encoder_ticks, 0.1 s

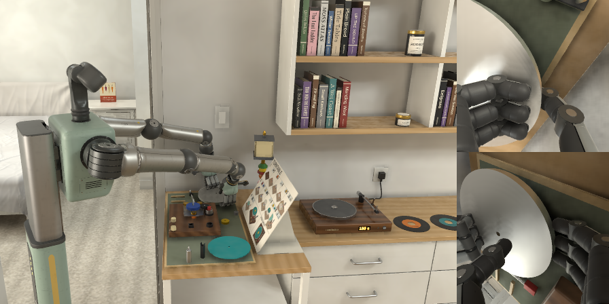R joints 80 -11 -139 19 -12 54 -95, 727 98 45, 4 58 -81, -6 -81 -58, 51, tips 0 -35 145, 23 31 147, 0 33 147, -23 31 146. L joints 85 6 -130 21 -61 35 24, 735 254 28, 7 -4 -100, 7 100 -4, 0, tips 0 2 146, 23 -12 109, 0 -11 108, -23 -11 108. Torso joints 735. Base. Camera -295 -1629 954, 49 81 -32, 86 -51 2
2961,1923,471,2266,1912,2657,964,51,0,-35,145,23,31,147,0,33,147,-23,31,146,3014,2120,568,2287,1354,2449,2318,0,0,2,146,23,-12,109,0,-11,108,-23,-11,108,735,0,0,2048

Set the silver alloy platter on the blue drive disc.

2969,1937,515,2291,1859,2637,904,31,0,-35,145,23,30,147,0,20,143,-23,29,145,3016,2122,577,2293,1349,2439,2313,0,0,-5,143,23,-11,109,0,-11,108,-23,-11,108,734,0,0,2048
